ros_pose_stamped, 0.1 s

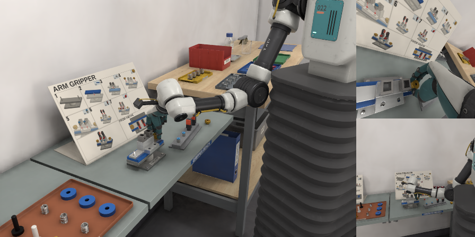R 464 -345 73, 0 0 -100, -9 -100 0, 14, tips 8 32 123, 25 58 124, 6 65 125, -10 42 56, -22 42 51. Base. Camera 914 570 591, -47 -78 -41, -86 52 -1
pose: {position: {x: 0.4642, y: -0.3453, z: 0.0733}, orientation: {x: -0.999, y: 0.045, z: 0.000, w: 0.000}}
gripper: {position: 0.0140}
thumb: {thumb_x: 0.0079, thumb_y: 0.0324, thumb_z: 0.1230}
index: {index_x: 0.0254, index_y: 0.0577, index_z: 0.1242}
middle: {middle_x: 0.0055, middle_y: 0.0651, middle_z: 0.1252}
ring: {ring_x: -0.0099, ring_y: 0.0424, ring_z: 0.0560}
little: {little_x: -0.0219, little_y: 0.0420, little_z: 0.0507}
base: {forward: 0.0000, left: 0.0000, turn_left: 0.000}

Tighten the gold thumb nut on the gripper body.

pose: {position: {x: 0.4623, y: -0.3470, z: 0.0735}, orientation: {x: -0.999, y: 0.049, z: 0.003, w: 0.000}}
gripper: {position: 0.0185}
thumb: {thumb_x: 0.0069, thumb_y: 0.0294, thumb_z: 0.1230}
index: {index_x: 0.0254, index_y: 0.0607, index_z: 0.1242}
middle: {middle_x: 0.0055, middle_y: 0.0681, middle_z: 0.1252}
ring: {ring_x: -0.0100, ring_y: 0.0423, ring_z: 0.0562}
little: {little_x: -0.0211, little_y: 0.0411, little_z: 0.0514}
base: {forward: 0.0001, left: 0.0001, turn_left: 0.000}
